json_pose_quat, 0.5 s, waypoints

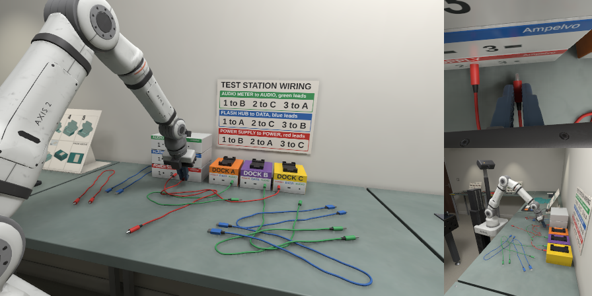R 675 48 36, 44 8 -89, 18 -98 0, 10. Base. Camera -42 -416 324, 90 39 -20, 40 -92 4
{"arm": {"position": [0.675, 0.048, 0.036], "rotation": [0.022, -0.969, -0.090, -0.229], "gripper": 0.010}, "base": [0.000, 0.000, 0.000]}

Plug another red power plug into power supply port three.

{"arm": {"position": [0.684, 0.048, 0.037], "gripper": 0.000}}
